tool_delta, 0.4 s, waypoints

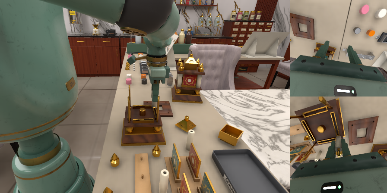R 40 263 531, 0 100 0, -7 0 100, 18. L 35 185 860, 0 100 0, 0 0 100, 59. Base. Camera 386, 1 44 90, 100 -2 0

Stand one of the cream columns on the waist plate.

R500500500500500500516 L501500500500500500500 B500500500
